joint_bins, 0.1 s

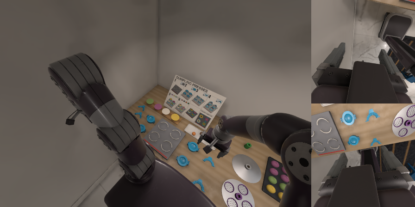R joints -33 17 9 118 0 35 32, 346 2 281, 0 0 -100, 0 -100 0, 94. L joints 90 16 12 113 0 39 -90, 65 544 292, 0 0 -100, 0 -100 0, 94. Torso joints 805. Base. Camera 4 61 877, 50 42 -76, 65 -76 0

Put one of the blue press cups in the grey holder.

128 130 128 126 128 129 129 255 127 130 128 126 128 129 130 255 128 129 136 129
